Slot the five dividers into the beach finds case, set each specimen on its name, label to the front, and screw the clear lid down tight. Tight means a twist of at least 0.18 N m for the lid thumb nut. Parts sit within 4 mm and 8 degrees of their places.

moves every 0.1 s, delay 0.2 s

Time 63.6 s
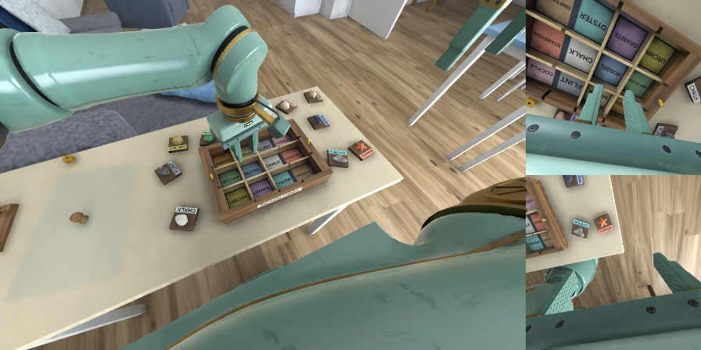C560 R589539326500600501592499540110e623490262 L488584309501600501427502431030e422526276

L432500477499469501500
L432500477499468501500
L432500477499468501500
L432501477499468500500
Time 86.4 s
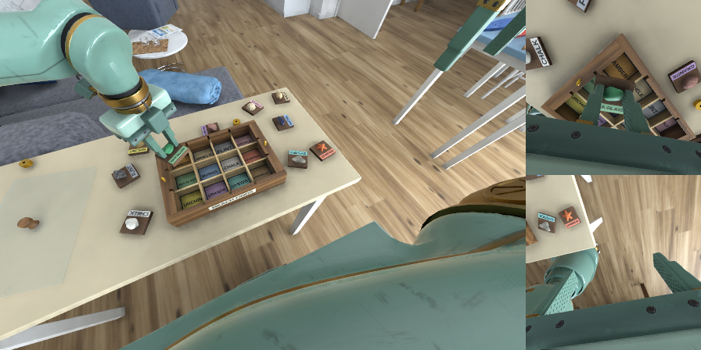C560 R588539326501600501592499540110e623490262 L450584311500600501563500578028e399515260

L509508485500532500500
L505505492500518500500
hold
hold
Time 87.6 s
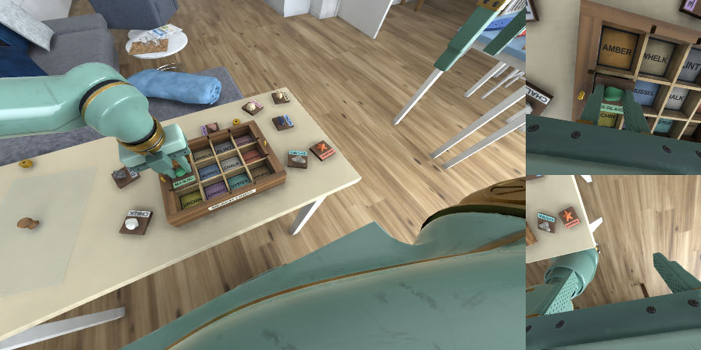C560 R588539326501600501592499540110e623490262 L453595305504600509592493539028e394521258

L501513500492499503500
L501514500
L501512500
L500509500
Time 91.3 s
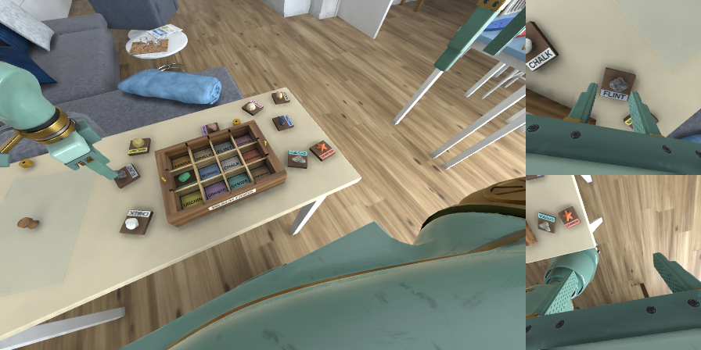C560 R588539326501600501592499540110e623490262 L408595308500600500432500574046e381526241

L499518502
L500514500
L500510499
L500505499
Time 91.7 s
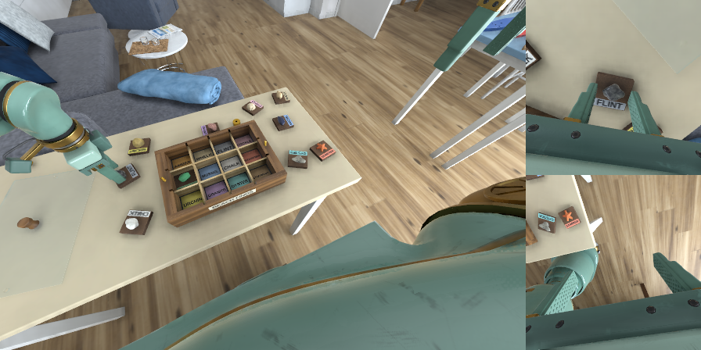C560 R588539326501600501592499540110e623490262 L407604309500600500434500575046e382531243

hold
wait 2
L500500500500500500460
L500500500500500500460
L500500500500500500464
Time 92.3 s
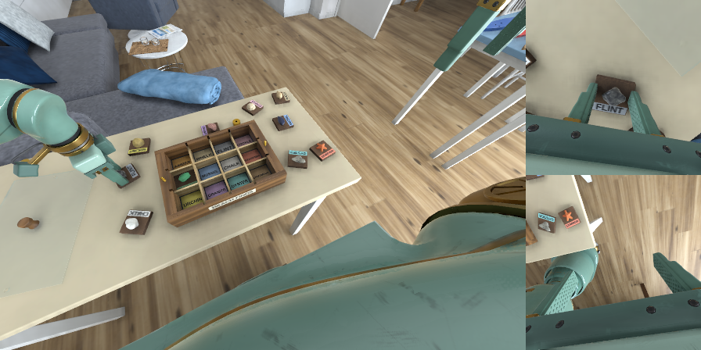C560 R589539326501600501592499540110e623490262 L407605309500600500434500575046e382532243

hold
L500497500
L501492499
L501485499
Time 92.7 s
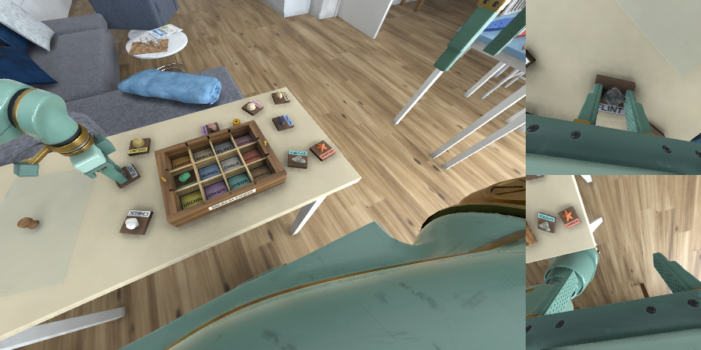C560 R589539326501600501592499540110e623490262 L407605309500600500434500575032e382531243

L500477499
L500478500
L500489500500500500500
hold
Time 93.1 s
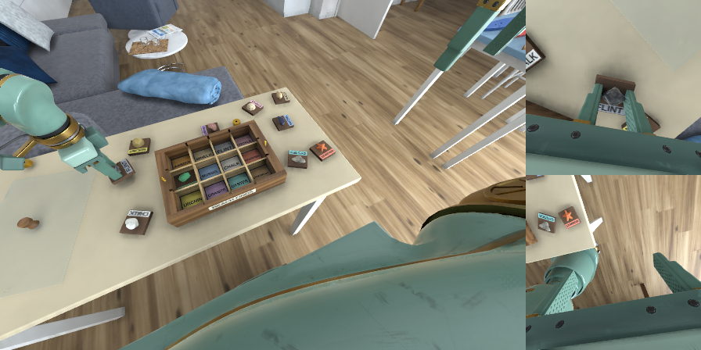C560 R589539326501600501592499540110e623490262 L407597309500600500434500575032e381528242

L500500499
hold
L503491500500505500500
L509477503500515500500
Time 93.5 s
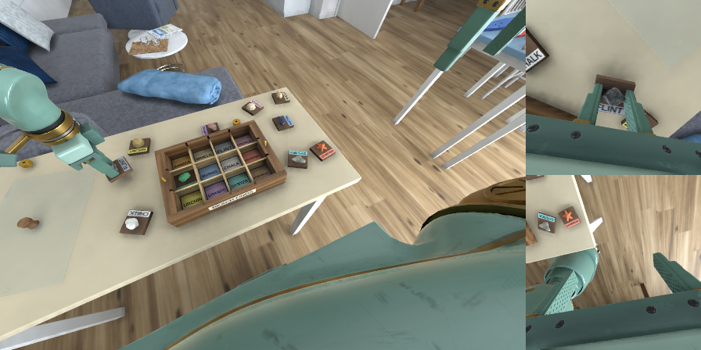C560 R589539326501600501592499540110e623490262 L407597309500600500434500575032e381527242

L523469508500527500500
L541471515500538500500
L555479520500544500500
L561488522500546500500
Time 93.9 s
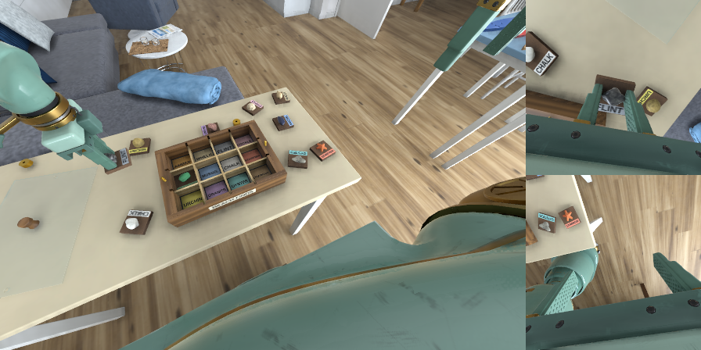C560 R589539326501600501592499540110e623490262 L417586312500600500465500594032e386521247

L564495523500546500500
L565498523500547500500
L565500523500547499500
L563501522500546499500
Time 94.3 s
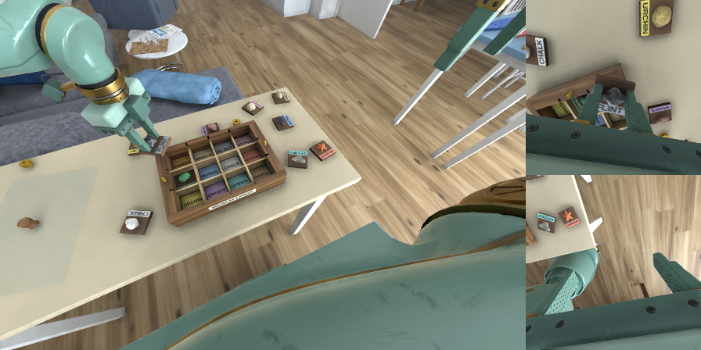C560 R588539326501600501592499540110e623490262 L444583321499600500532501595032e402517263

L557502521501542499500
L548503517501535500500
L537505513501528500500
L526507510501521500500
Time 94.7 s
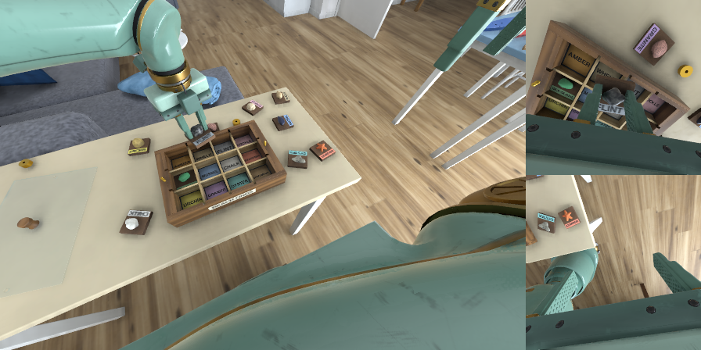C560 R588539326501600501592499540110e623490262 L468584330500600499581500559032e421518275

L515506506500513499500
L506503502500506499500
L501501500
hold
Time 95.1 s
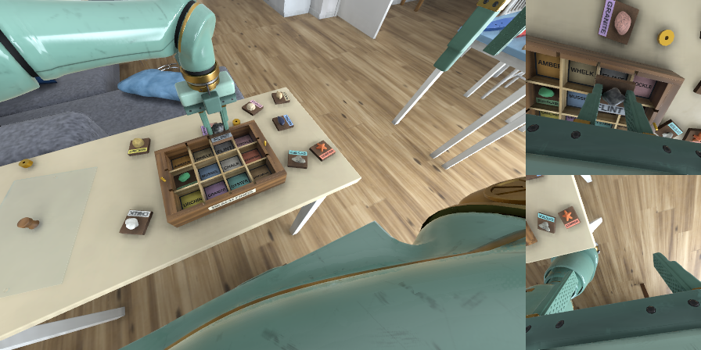C560 R588539326501600501592499540110e623490262 L476587332500600499592500540032e429520277

hold
L499509499495500503500
L498518498491500504500
L500521498493500503500
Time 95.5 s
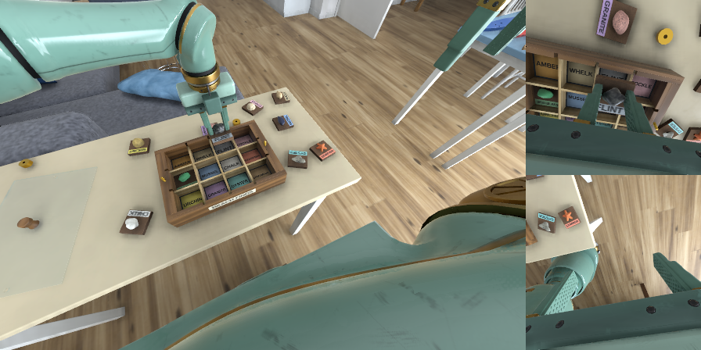C560 R589539326501600501592499540110e623490262 L476588332499600497592502540032e430521278

L500518499
L501510502
L502504505
L501504503505500498500
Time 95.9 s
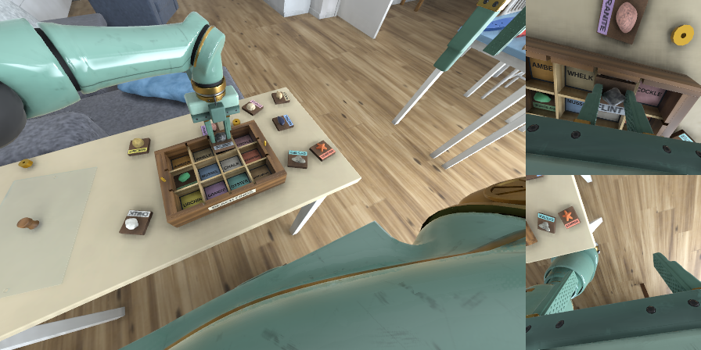C560 R589539326501600501592499540110e623490262 L476595332497600491591507540032e435526280

L500507500510500497500
L499511498508500497500
L500512497
L501511498
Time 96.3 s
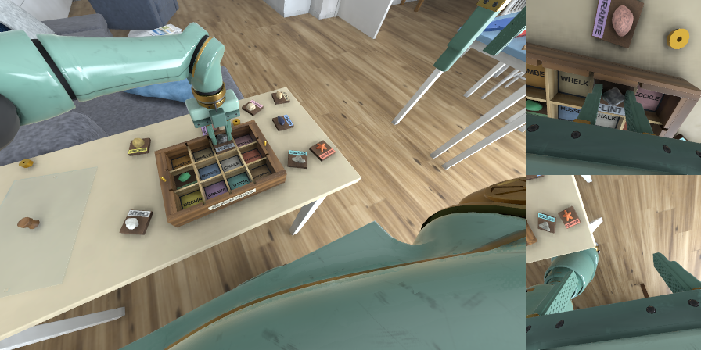C560 R589539326501600501592499540110e623490262 L476599333500600500591500540032e430527279

L500509499
hold
L500502499
hold
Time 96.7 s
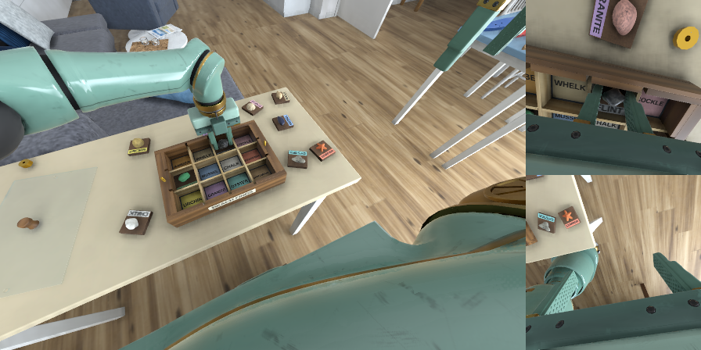C560 R588539326501600501592499540110e623490262 L476602333500600500591500541032e429529279

hold
L500501499500500500515
L500501499500500500503
L500500500
L501498500
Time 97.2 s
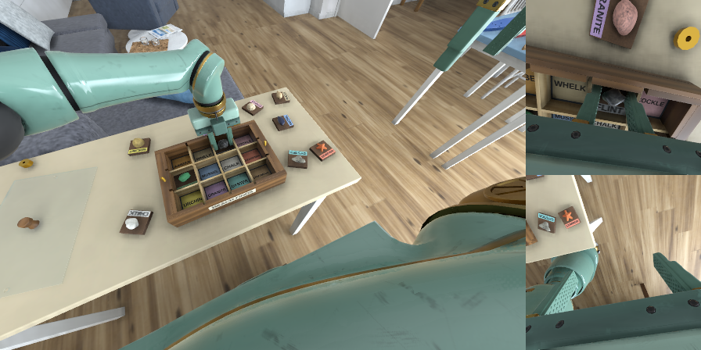C560 R588539326501600501592499540110e623490262 L476603332500600500591500541039e429529279

L501495500
L500489499
L500484499
L500482500
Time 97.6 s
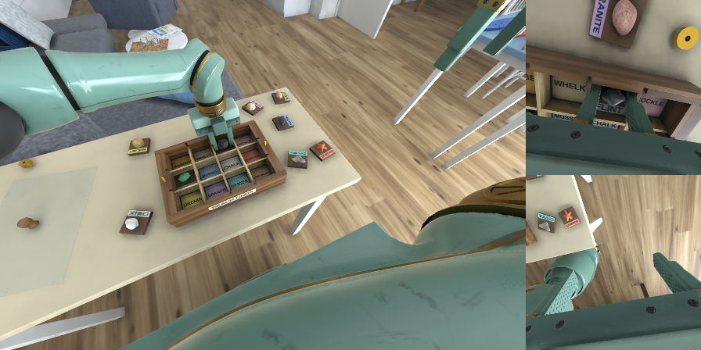C560 R588539326501600501592499540110e623490262 L476601332500600500591500541035e429528279

L496478500500491500500
L489472501500474500500
L477471501500458500507
L465476502500449500500
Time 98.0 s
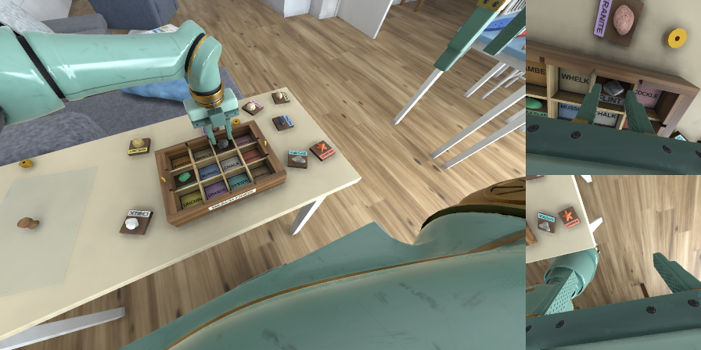C560 R588539326501600501592499540110e623490262 L475593333500600500587500549035e427523278

L455484502500446500500
L451491503500445500500
L450495503500445500500
L450498503500445500500
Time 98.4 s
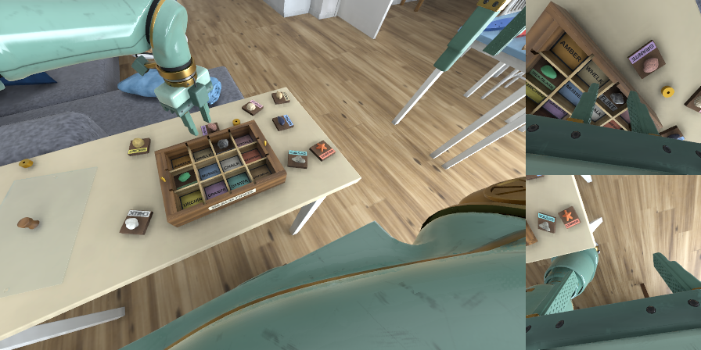C560 R589539326501600501592499540110e623490262 L459584334500600500531500595042e417519273

L450499502500444500500
L450500503500445501500
L450502503500445501500
L450505503501445501500
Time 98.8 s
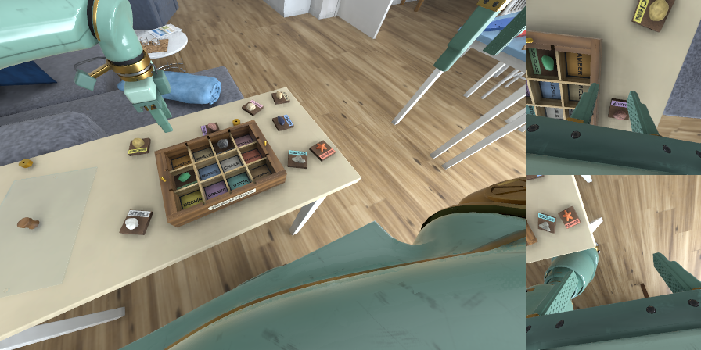C560 R589539326501600501592499540110e623490262 L438583336501600500451501587042e408520269

L453509502501446501500
L458515502500450500500
L467519502500456500500
L480521501500465501500
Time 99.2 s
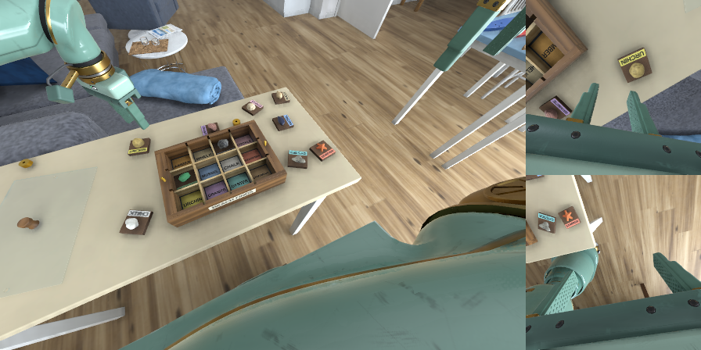C560 R589539326501600501592499540110e623490262 L418586337500600500404500526042e403525266

L491516500501477501500
L498508500501489501500
hold
hold
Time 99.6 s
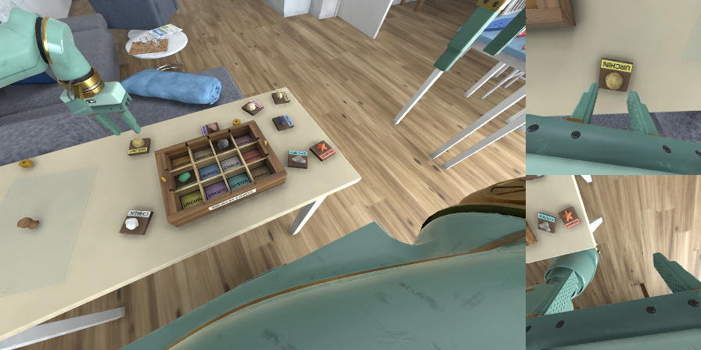C560 R589539326501600501592499540110e623490262 L410594338500600500402500482042e402529266

hold
L499510500500501500500
L499520500
L500523500
